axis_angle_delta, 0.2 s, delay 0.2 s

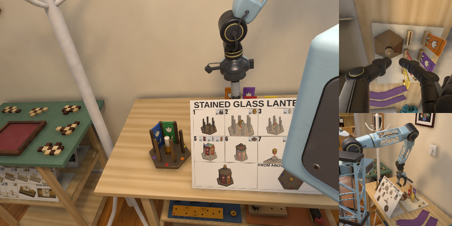R 626 -297 172, 0 -14 -99, 68 -73 10, 15, tips 0 -21 176, 30 124 157, 0 18 178, -30 124 157. Camera 143 308 680, 69 -42 -60, -59 -79 -13

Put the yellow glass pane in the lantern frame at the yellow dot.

position: -3.7 -8.9 -0.4; rotation: -0.59 0.66 -0.47 1.7; gripper: 1.5; thumb: 0.0 0.0 0.0; index: 0.0 0.0 0.1; middle: 0.0 0.0 0.0; ring: 0.0 0.0 0.1
